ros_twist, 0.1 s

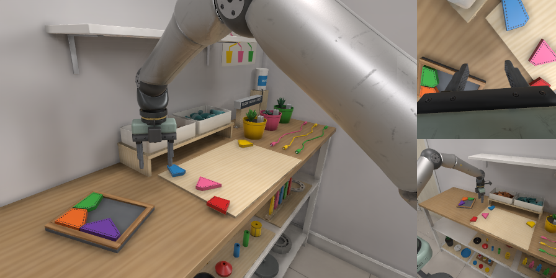R 661 -94 91, 0 0 -100, -63 -78 0, 66. Base. Camera 178 301 401, 57 -74 -36, -79 -62 3

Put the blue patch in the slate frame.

twist: {linear: {x: 0.003, y: -0.183, z: -0.022}, angular: {x: 0.07, y: 0.04, z: 0.46}}
gripper: {position: 0.066}
cmd_vel: {linear: {x: 0.000, y: 0.000}, angular: {z: 0.00}}
